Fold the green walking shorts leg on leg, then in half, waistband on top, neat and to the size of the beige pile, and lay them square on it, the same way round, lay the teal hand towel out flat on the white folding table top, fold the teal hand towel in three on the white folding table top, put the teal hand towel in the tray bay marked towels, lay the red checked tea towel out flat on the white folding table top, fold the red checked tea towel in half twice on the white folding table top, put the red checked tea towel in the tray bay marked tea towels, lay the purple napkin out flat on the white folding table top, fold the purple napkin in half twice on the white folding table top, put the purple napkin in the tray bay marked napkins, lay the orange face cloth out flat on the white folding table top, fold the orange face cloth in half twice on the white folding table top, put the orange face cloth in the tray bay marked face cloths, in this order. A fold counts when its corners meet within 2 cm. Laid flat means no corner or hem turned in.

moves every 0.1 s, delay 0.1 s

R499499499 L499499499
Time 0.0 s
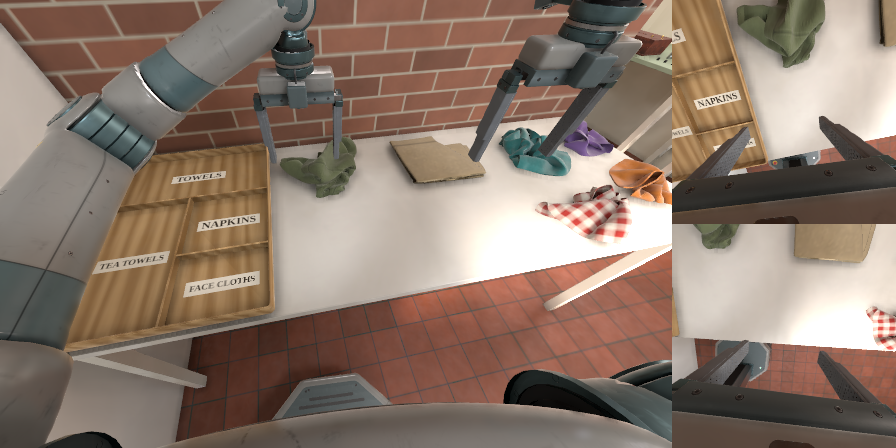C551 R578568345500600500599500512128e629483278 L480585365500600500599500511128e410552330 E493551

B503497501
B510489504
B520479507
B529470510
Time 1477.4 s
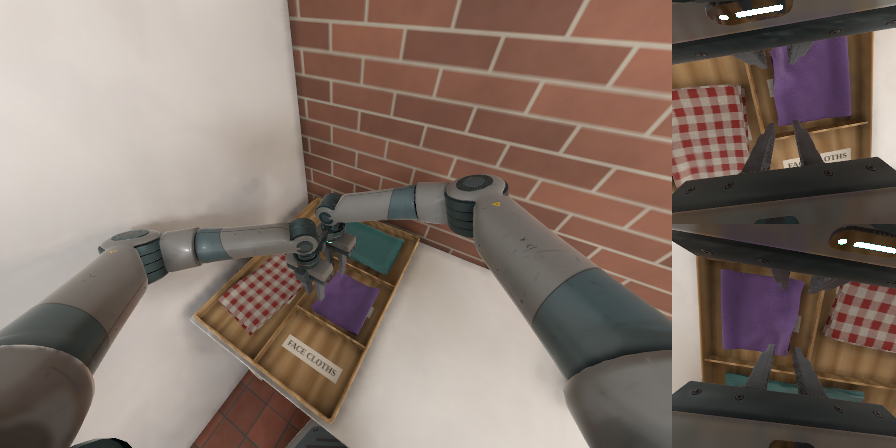C546 R498678369506600496415507553034e564577335 L481678345506600496585493447034e397600322 E502545

R518480487502509502500 L489490491500506500500
R529469479503515504500 L481486485501510500500
R536464472503519504500e558474495 L476485480501513500500
R543466465502523504500e564475490 L472486476501515500500
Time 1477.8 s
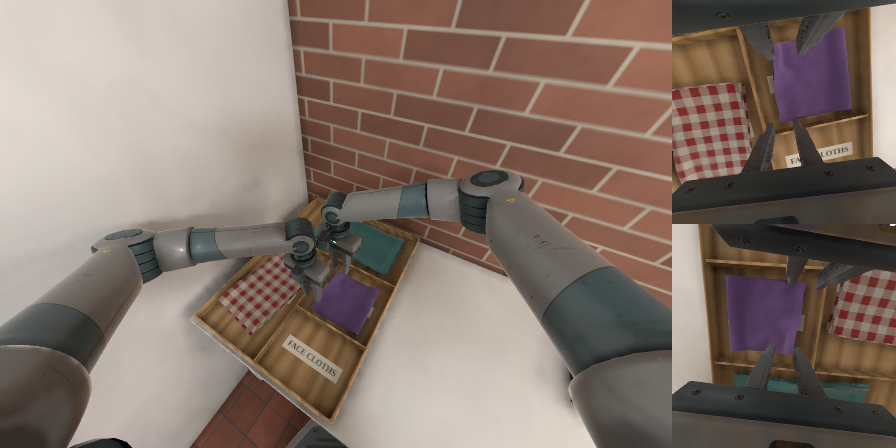C546 R503674366504600498419505559034e572573335 L479676342506600496582493443034e394599321 E502545

R548472462502524503500e564479486 L469488473501517501500
R553478459501525502500e563484482 L468491471502518502500
R557482458500525501500 L468495468502519503500
R559485455499525500500 L469496466502519503500
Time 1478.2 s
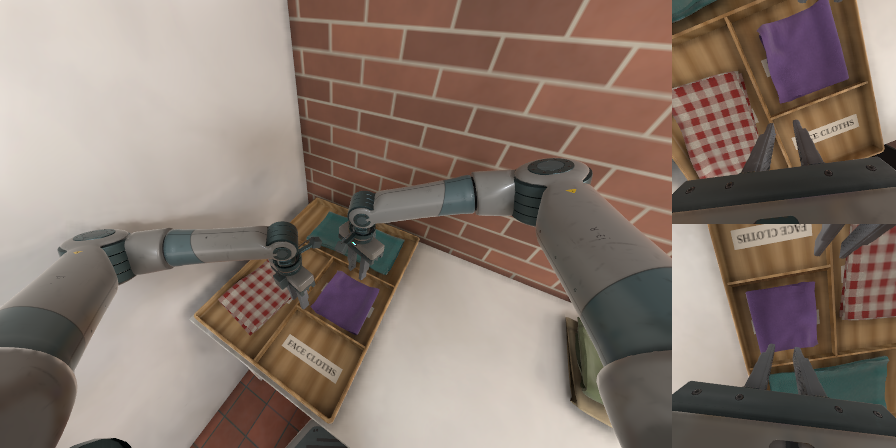C546 R518664354500600501439499579034e597565330 L468672334504600498569495428034e382595316 E502545

R558488454499524500500 L470496465502519503500
R550492459499521499500 L474497468502517503500
R540495467499517499500 L479498474501514502500
R525498479499511499500 L487499482
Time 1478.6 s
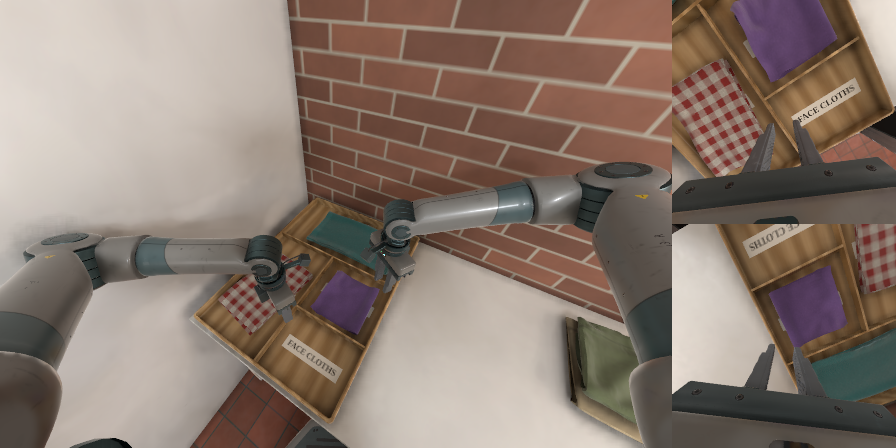C546 R534660342499600501458499591034e611563323 L460671325501600500555499417034e376593313 E502545

L493499491500504501500
hold
R502499498499501500500
hold
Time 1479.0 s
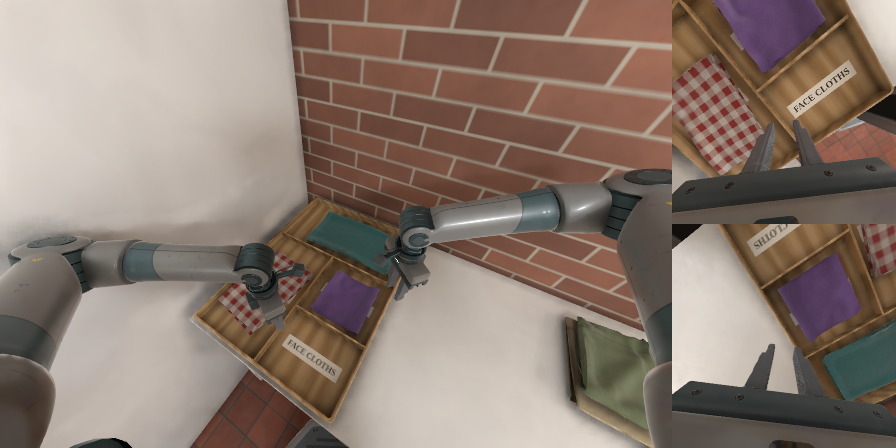C546 R540660338500600500467500594034e617563319 L456671321500600500549500413034e373592311 E502545

L500499498
hold
hold
B500499499
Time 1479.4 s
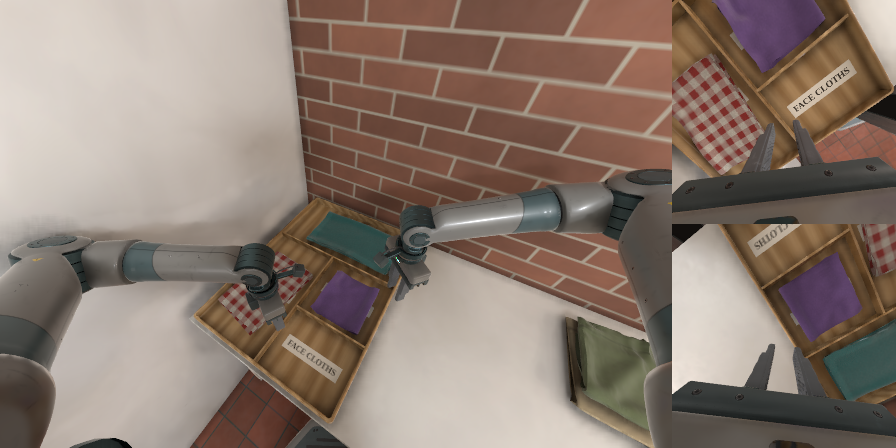C546 R540660337500600500468500595034e618563319 L456671321500600500549500413034e373592311 E502545

B499495498
B498490495
B497484492
B497478489
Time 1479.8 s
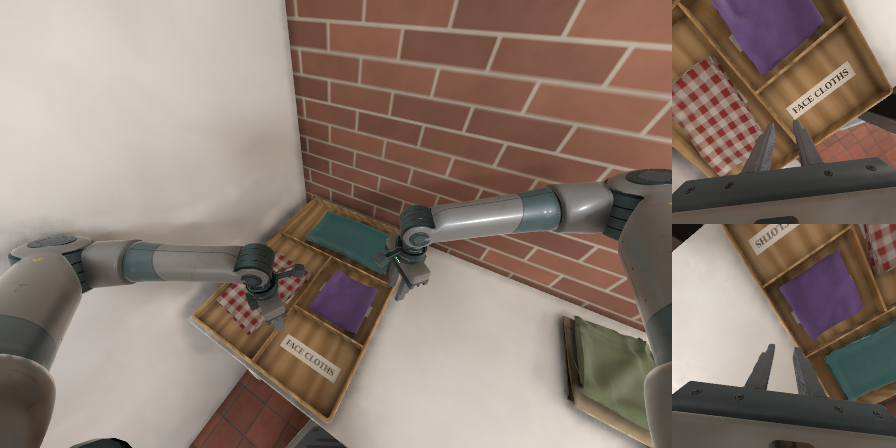C546 R541660337500600500468500595034e620563318 L457671321500600500549500413034e376592311 E502545

B496473487
R502500499 B494468484
B493463482
B493459479
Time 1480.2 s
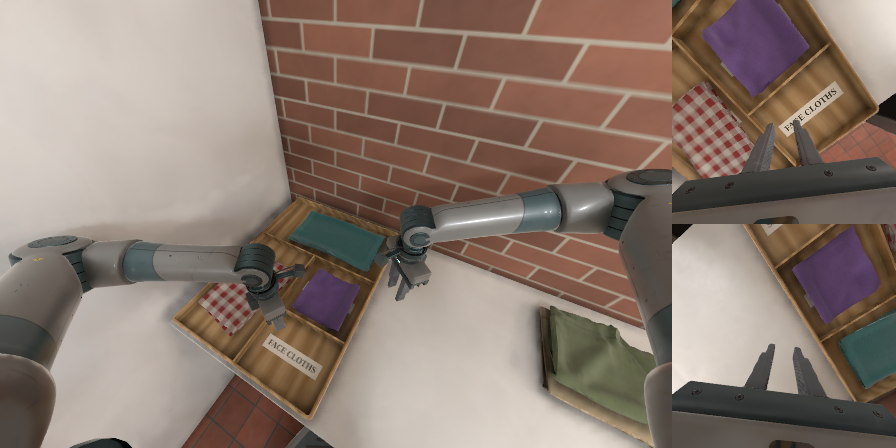C546 R541660337500600500468500595034e621563317 L457671321500600500549500413034e377592311 E502545

B492454477
B491450475
B490446473
B489442470
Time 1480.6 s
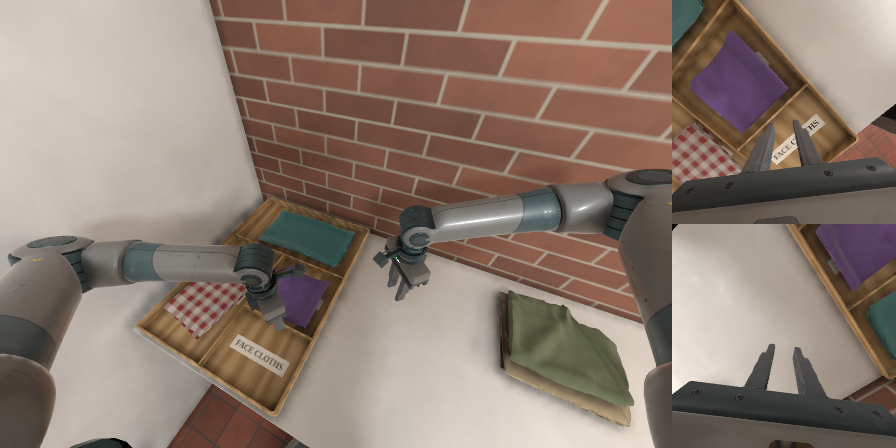C546 R541660337500600500468500595034e619563319 L457671321500600500549500413034e374592311 E502545

B488439469
B488436468
B487433466
B487431465
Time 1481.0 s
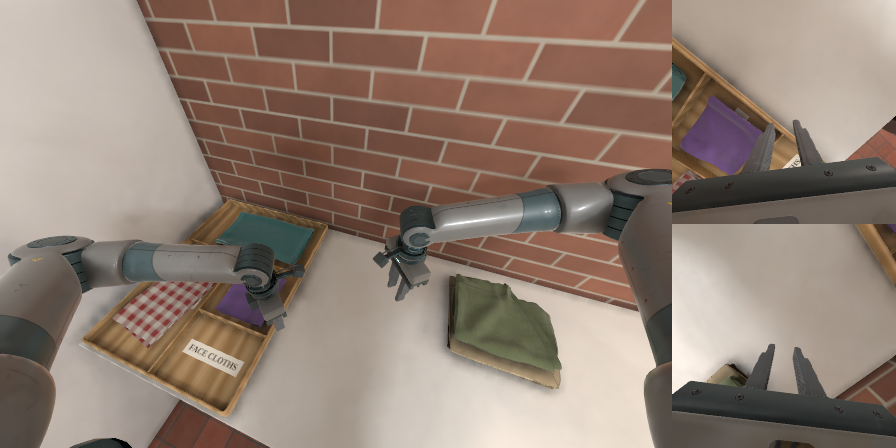C546 R540660337500600500468500595034e623563316 L457671321500600500549500413034e378592312 E502545

B486429465
B486428464
B485427463
B486426462
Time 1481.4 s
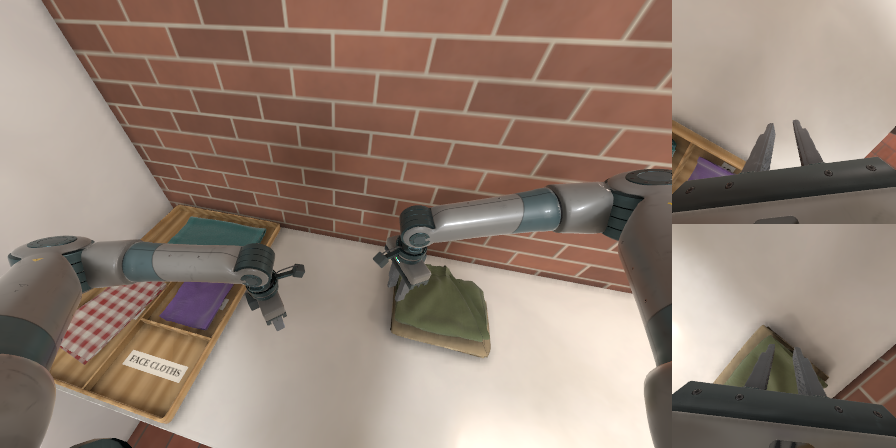C546 R540660337500600500468500595034e623563316 L456671321500600500549500413034e378592311 E502545

B486426462
B486426463
B485426463
B486427463
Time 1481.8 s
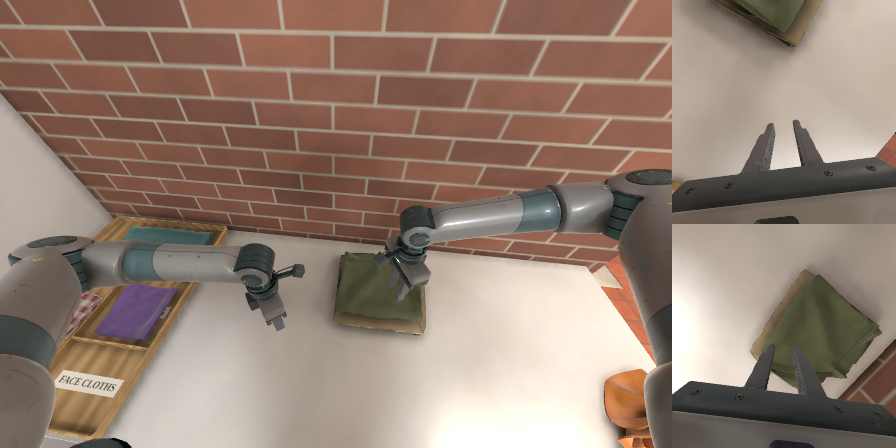C546 R540660337500600500468500595034e623563316 L456671321500600500549500413034e378592311 E502545

B486429464
B486431465
B487433466
B488436468
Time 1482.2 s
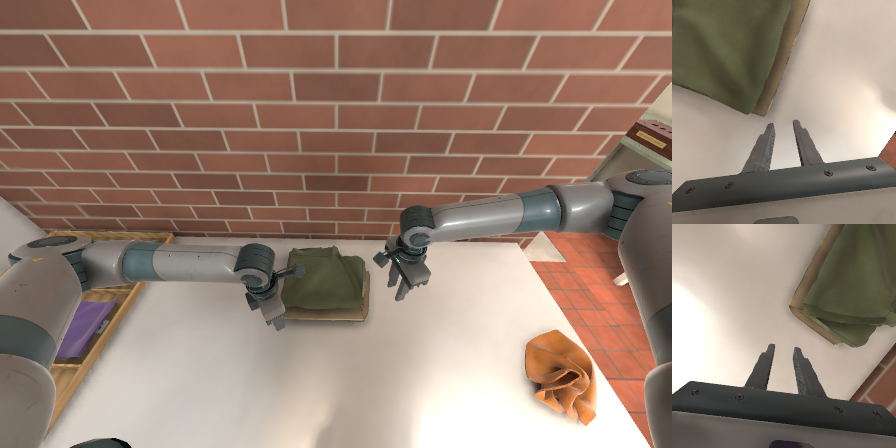C546 R540660337500600500468500595034e622563317 L456671321500600500549500413034e377592312 E502545

B489439469
B489442471
B490445472
B490449474
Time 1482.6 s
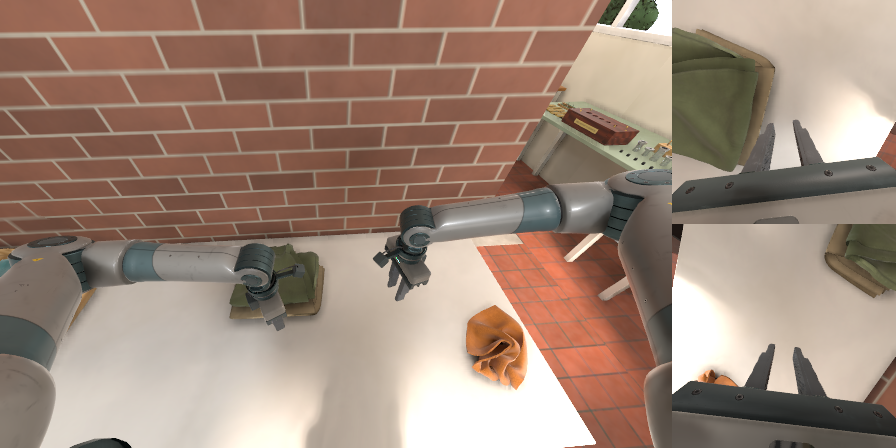C546 R540660337500600500468500595034e621563317 L456671321500600500549500413034e377592311 E502545

B491453477
B492458479
B494463481
B495468484
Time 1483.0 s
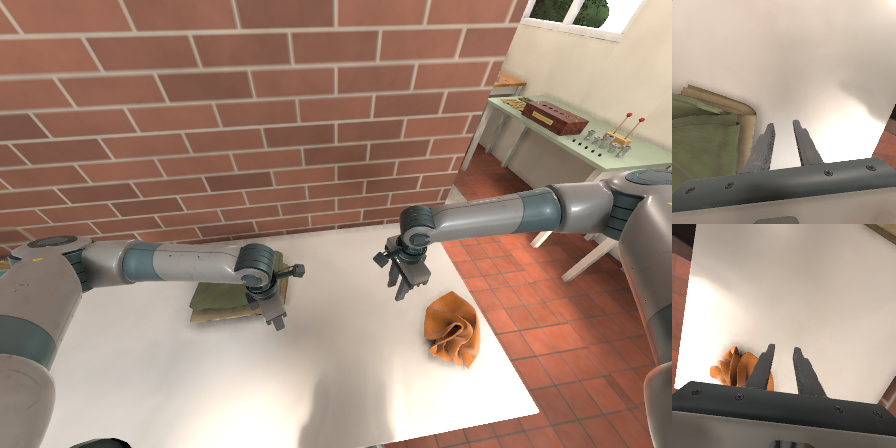C546 R540660337500600500468500595034e617563319 L456671321500600500549500413034e372592311 E502545

B495473487
B496478489
B497483491
B498488494
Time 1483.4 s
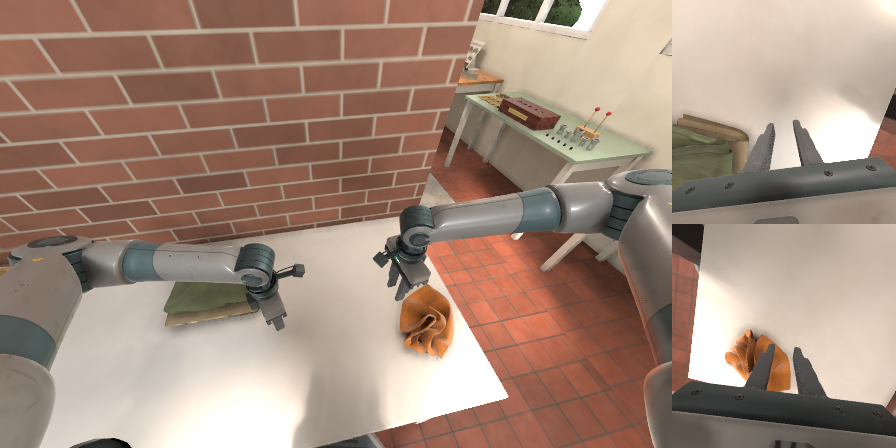C546 R540660337500600500468500595034e617563319 L456671321500600500549500413034e372592311 E502545

hold
hold
hold
hold
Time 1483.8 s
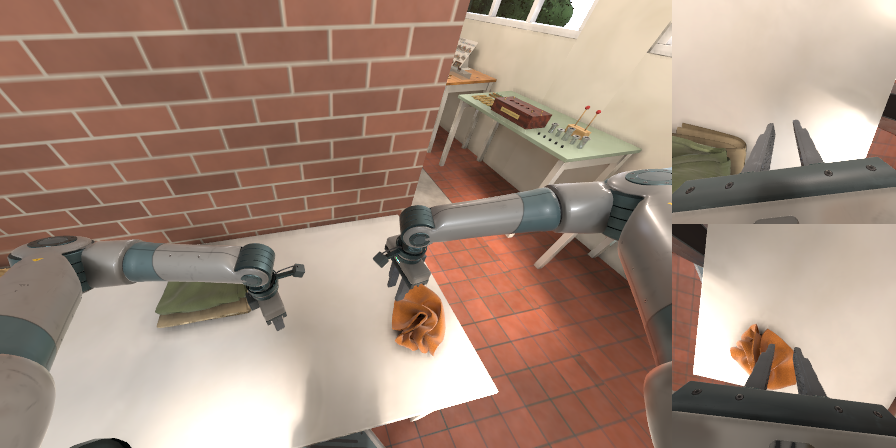C546 R540660338500600500468500595034e617563319 L456671321500600500549500413034e372592311 E502545

hold
hold
hold
hold
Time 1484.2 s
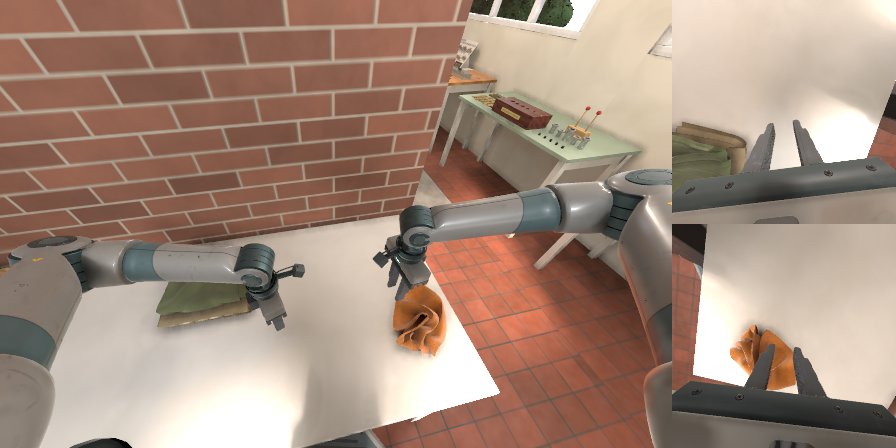C546 R540660337500600500468500595034e618563319 L456671321500600500549500413034e373592311 E502545

hold
E498500
E480503
E453507
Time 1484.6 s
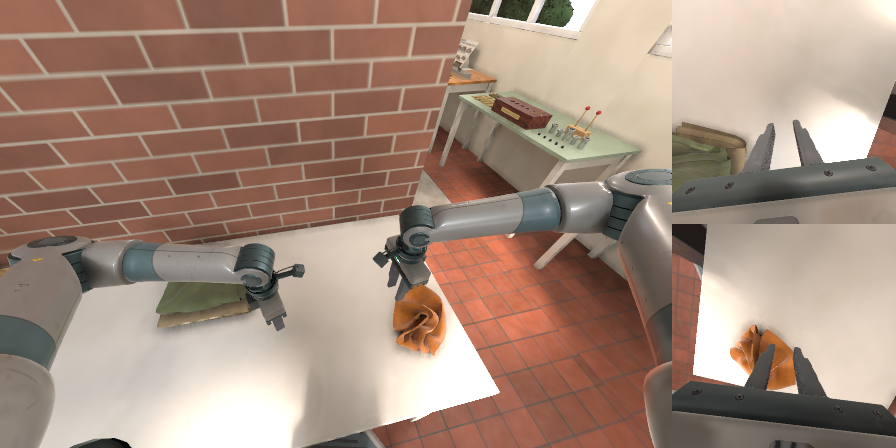C546 R540660338500600500467500594034e617563320 L456671321500600500549500413034e373592310 E502545

E429511
E425511
E444508
hold
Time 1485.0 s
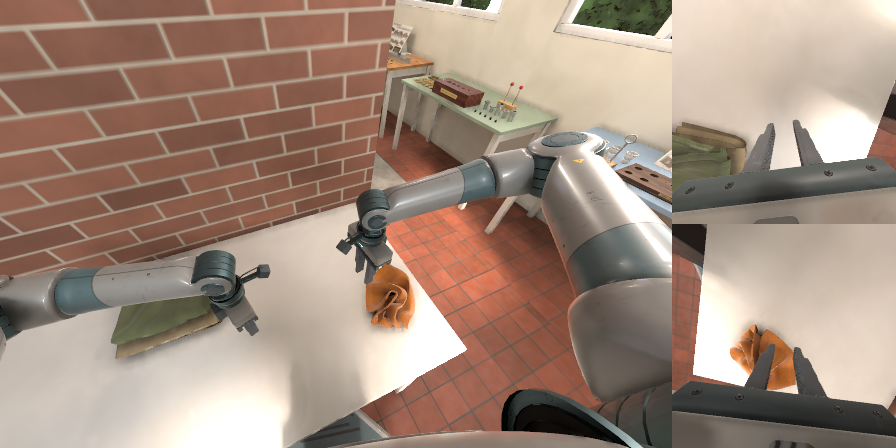C548 R513659345500600500446500584034e593562345 L436671309500600500568500427034e357592280 E488547

hold
hold
hold
hold
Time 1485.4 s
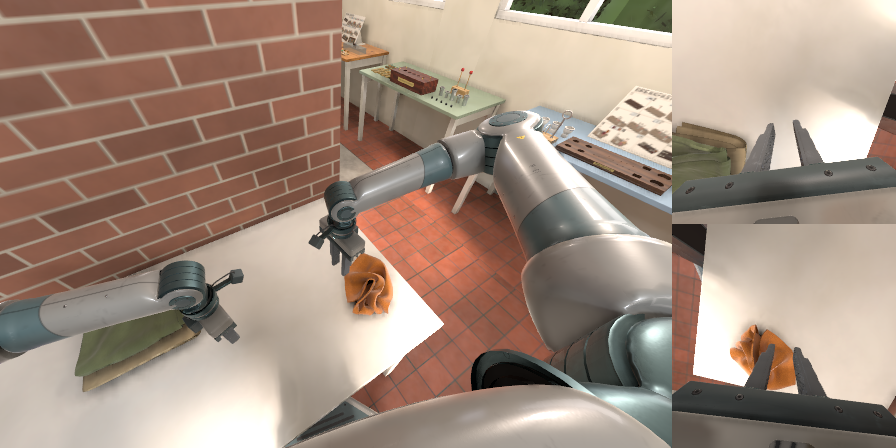C549 R501659346500600500437500578034e580562355 L427670302500600500576500434034e353591264 E482548

hold
R506499507500495500500 L514497502500501500500
R511499515500490500500 L528495505500502500500
R517497525500484500500 L547491508500504500500
R522496530500480500500 L560489509500505500500
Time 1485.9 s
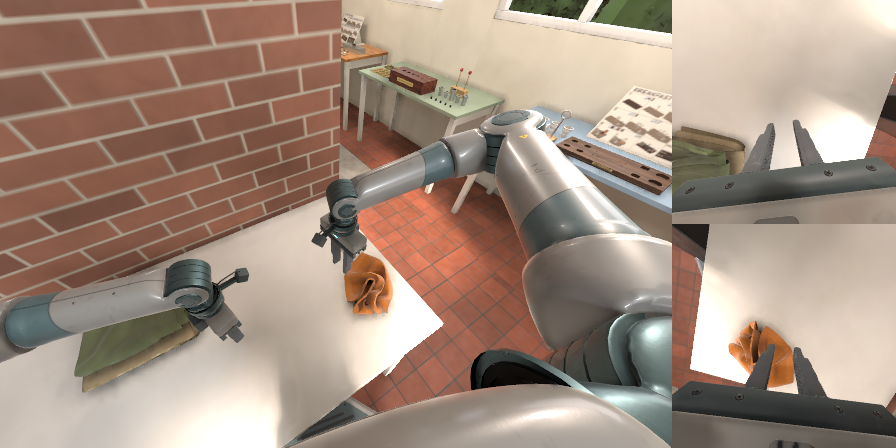C549 R503659349500600500433500574034e582562355 L432670303500600500575500434034e355592267 E482548

R523496534500477500500 L568489512500505500500
R522497535500476500500 L570491514500505500500
R520498534501476500500 L568492516501505500500
R519499532501475500500 L566493516501506500500e558505547
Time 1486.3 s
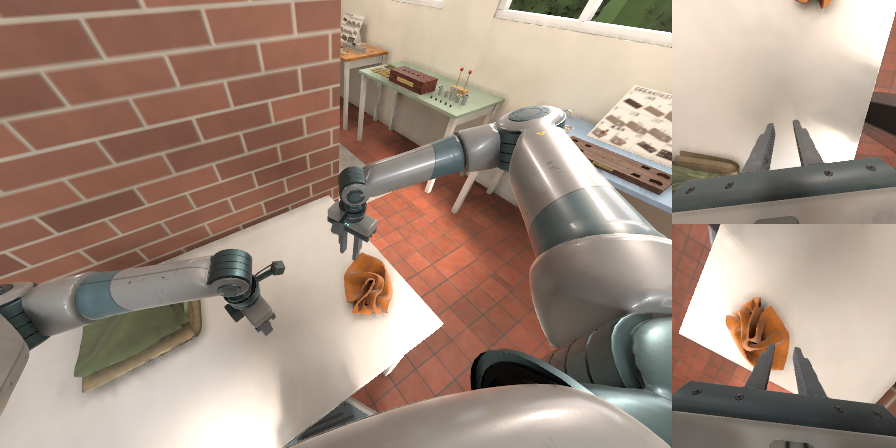C549 R509658359500600499417501556034e587559353 L452667307500600500571500430034e368597282 E482548

R518499529501475500500 L565494516501506500500
R517499527500475500500 L564495515500507500500
R517499524500475500500e506495498 L564497517500507499500
R516499523500475500500 L565499518500507499500
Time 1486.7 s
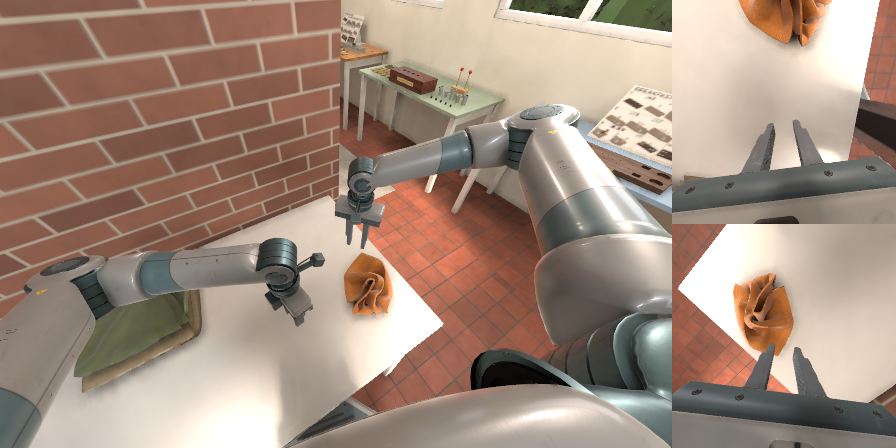C549 R514658369500600499405500532034e591558352 L472665312499600500566500425034e387598296 E482548

R514500521501475500500 L564501521501508499500
R513501521501475500500 L564503523501508499500
R511502519501475500500 L562506523501508499500
R510502518500476500500 L559509522500508500500
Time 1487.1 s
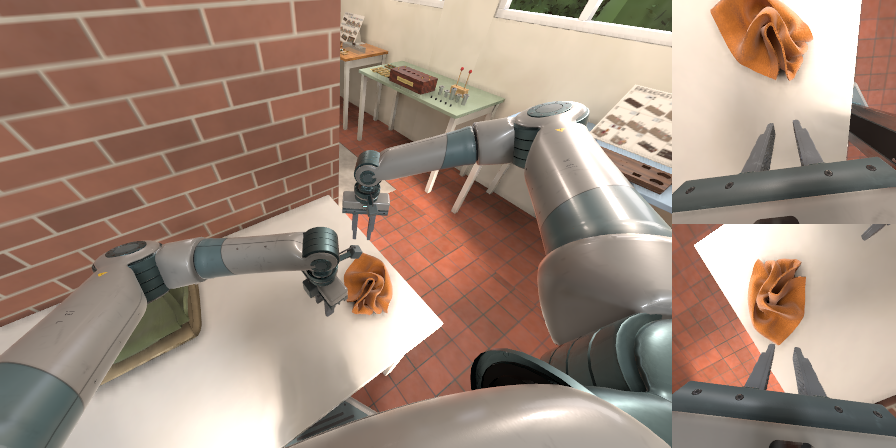C549 R519658376500600500400500505034e593556351 L492666320500600500560500420034e406599305 E482548

R508501514500479500500 L549510518501507500500
R506500509500484500500 L538509515501506500500
R503499505501490500500 L523506509501504499500
R501499501
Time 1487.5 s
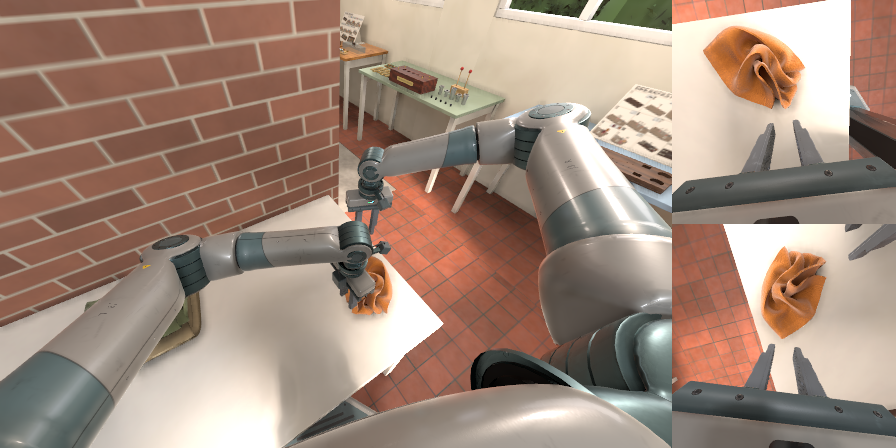C549 R521659380500600500402500482034e593557350 L508669326499600499553500415034e425600310 E482548

hold
R499499499500499500500 L501499500
hold
R500499499
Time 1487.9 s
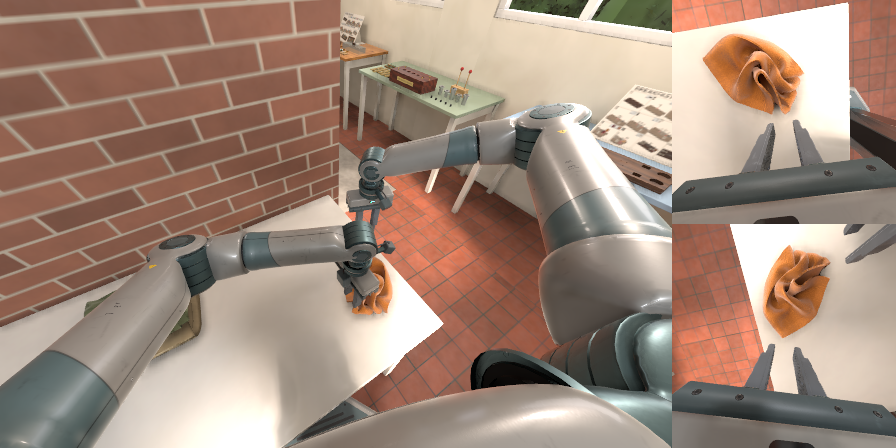C549 R522659381500600500402500480034e594557350 L510669327500600500552500415034e426600310 E482548

hold
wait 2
R498498498 L498499499
L498499498
R498498498
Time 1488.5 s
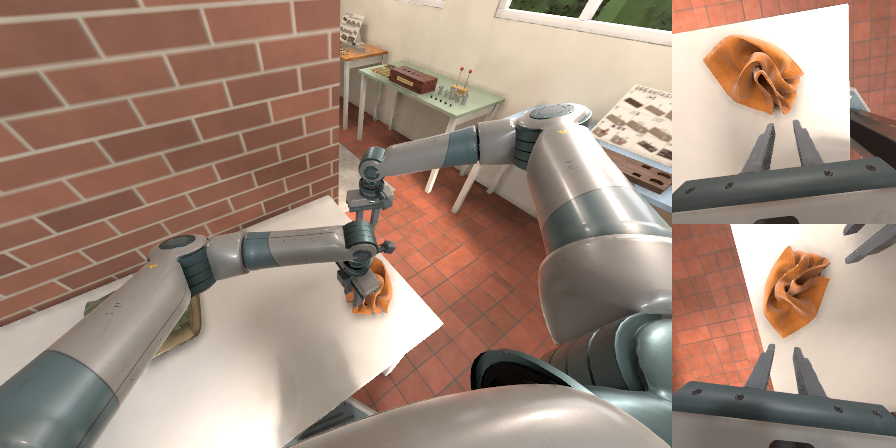C549 R522659381500600500402500480034e594557350 L509669327500600500552500415034e426600310 E482548

hold
L499499499
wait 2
L499504503501504500503
L499510507502509501496
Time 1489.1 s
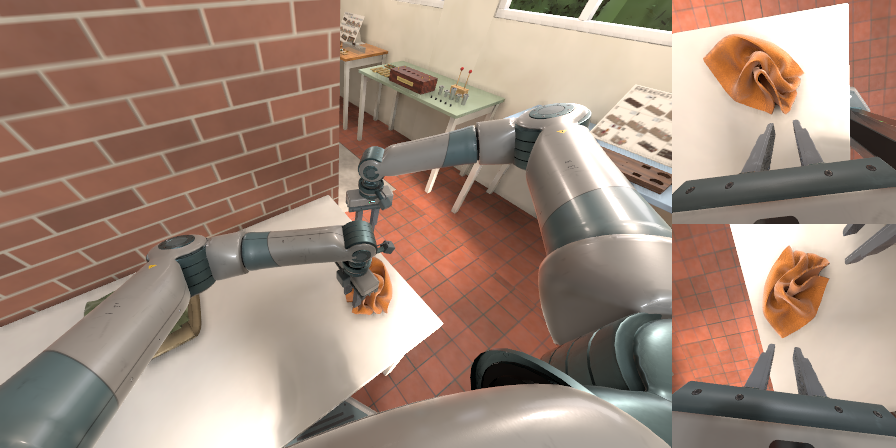C549 R521659381500600500402500480034e593557350 L509669327500600500552500415034e426600310 E482548

L499517512503514501500
L500522516504518502496
L500525517505521502500
L501526517505522502500e508498501
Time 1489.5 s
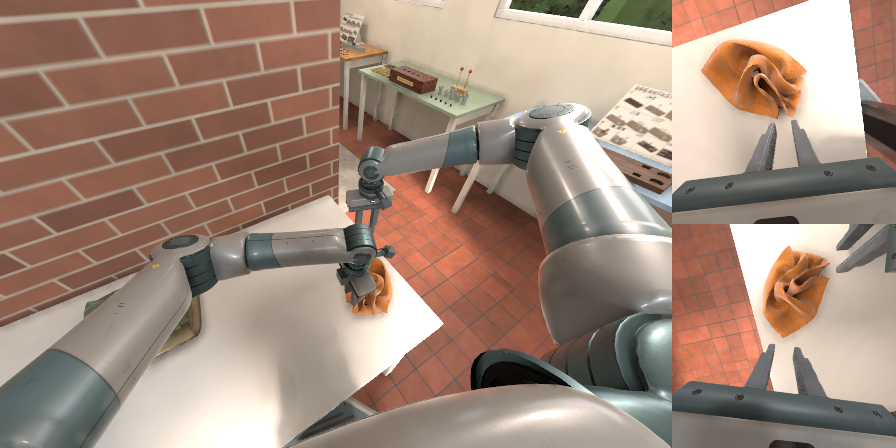C549 R521659381500600500402500480034e593557350 L509676331499600503536504407028e428600310 E482548

L501523515505519501500
L501519512504515501500
L501512507503510500500
L500506503502506500503
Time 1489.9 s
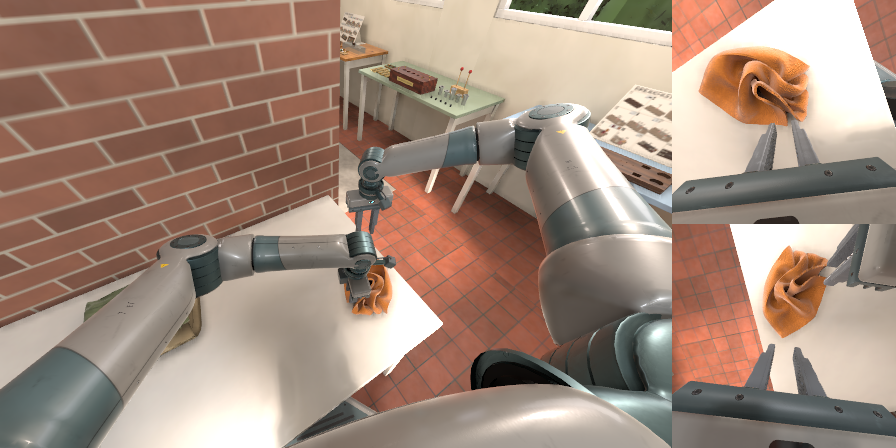C549 R521659380500600500402500480034e593557350 L510682336498600508520508402028e429600310 E482548

hold
L499500499500501500496
L499499499
hold
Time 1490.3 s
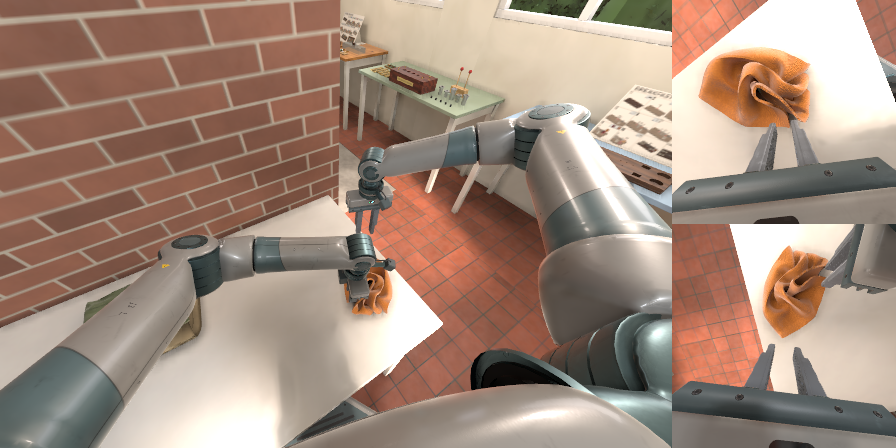C549 R521659381500600500402500480034e593557350 L510684336498600509516509402027e430600310 E482548

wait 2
L500504500
L500510501500500500503
L500518501
L500522501
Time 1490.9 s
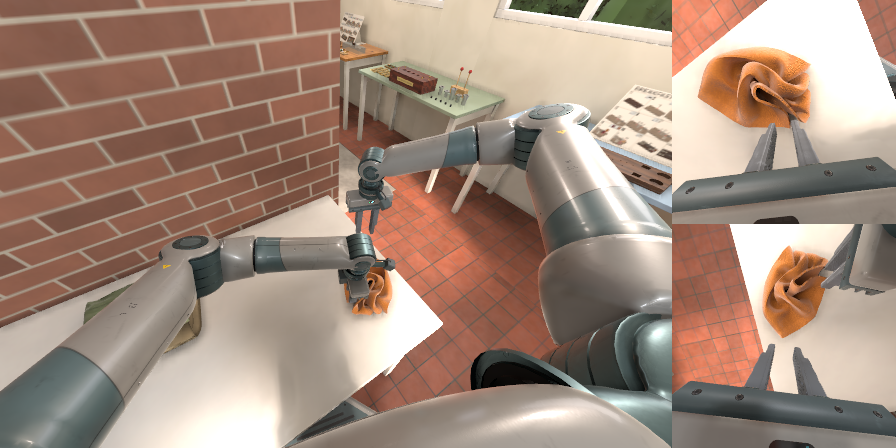C549 R521659381500600500402500480034e593557350 L510685336498600508516508402030e430601310 E482548

L500523500
L500521500
L500517500
L500513499
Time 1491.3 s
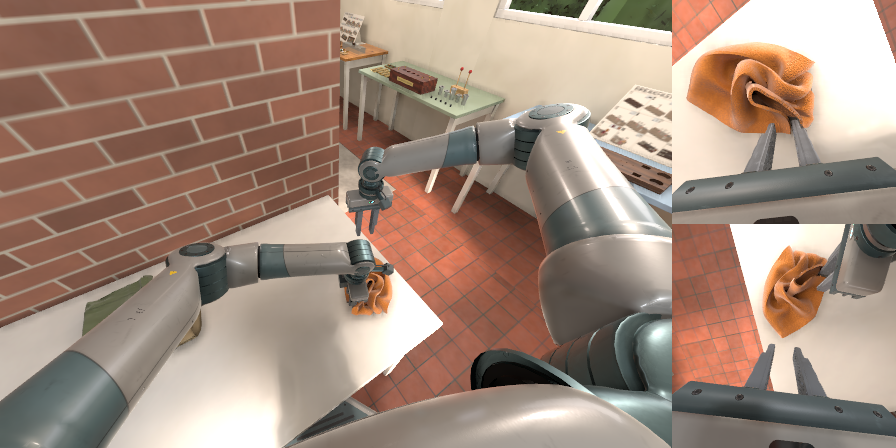C549 R521659381500600500402500480034e593557350 L510692337498600508516508402030e432604308 E482548

L499508499
hold
hold
L499500499
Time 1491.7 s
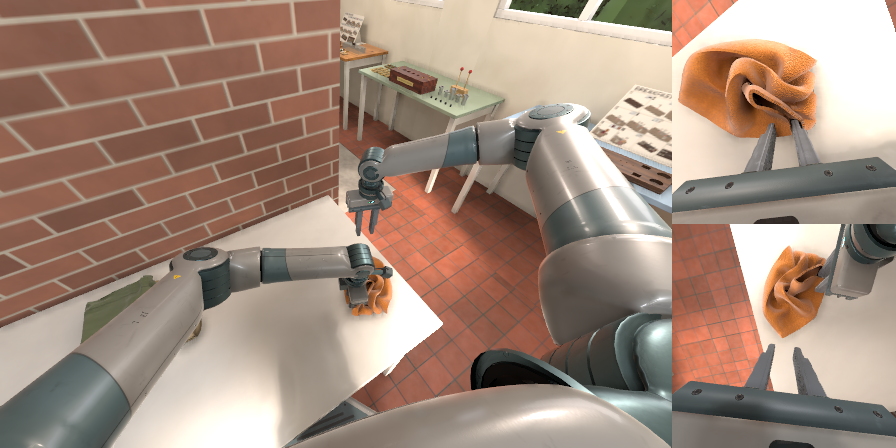C549 R521659381500600500402500480034e593557350 L510695337498600508516508402030e433606307 E482548

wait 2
L499500499501500500495
hold
L498500500
hold
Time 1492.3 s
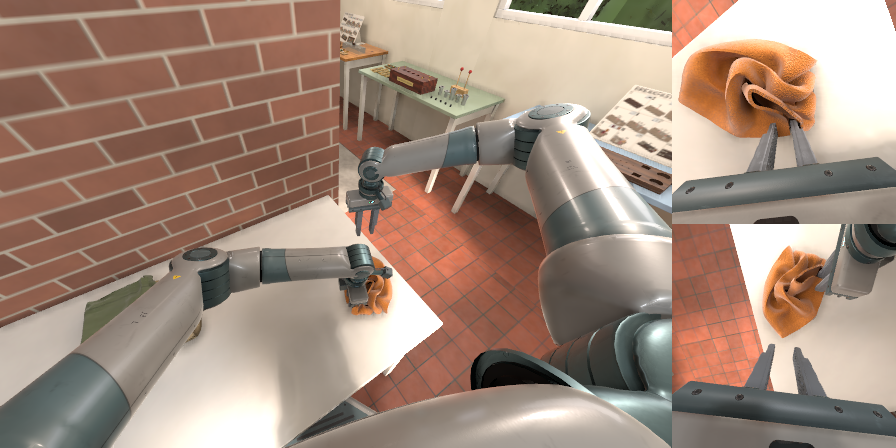C549 R521659381500600500402500480034e593557350 L510695337499600508516509402025e432606307 E482548

L498500500500499500495
hold
L499501500500500500495
hold
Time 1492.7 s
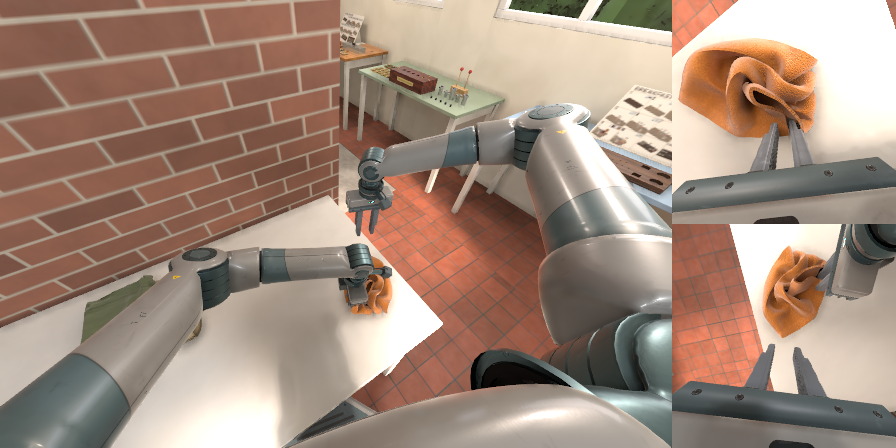C549 R521659381500600500402500480034e593557350 L510695337499600508517508402015e432606307 E482548

L499500500501500500495
hold
L499500501501500500495
hold
